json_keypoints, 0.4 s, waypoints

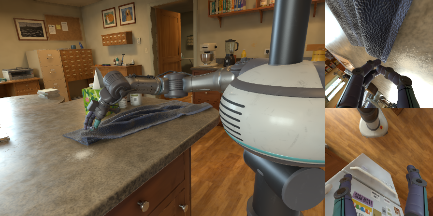R 270 55 1098, 0 0 -100, 0 100 0, 83, tips 0 -50 96, 8 49 97, -8 49 97. L -449 267 976, -61 17 -77, 37 -81 -47, 0, tips 0 2 91, 8 -2 97, -8 1 96. Camera -282 -329 1197, 11 95 -28, 99 -13 -5
{"right": {"points": [269.6, 54.9, 1218.4, 269.8, 3.4, 1098.4, 269.7, 106.6, 1098.4], "thumb": [0.0, -49.8, 96.1], "index": [7.6, 49.0, 96.9], "middle": [-7.6, 49.0, 96.9]}, "left": {"points": [-375.2, 246.6, 1068.4, -445.1, 258.7, 971.1, -452.5, 274.8, 980.5], "thumb": [0.0, 2.2, 90.8], "index": [7.6, -2.0, 97.3], "middle": [-7.6, 0.9, 96.1]}}

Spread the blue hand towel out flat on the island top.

{"right": {"points": [269.9, 55.1, 1218.4, 270.0, 3.5, 1098.3, 269.9, 106.7, 1098.4]}, "left": {"points": [-345.8, 223.3, 1037.2, -428.7, 248.7, 951.5, -447.4, 266.6, 985.6], "thumb": [0.0, 17.5, 94.1], "index": [7.6, -17.2, 99.2], "middle": [-7.6, -16.6, 98.7]}}
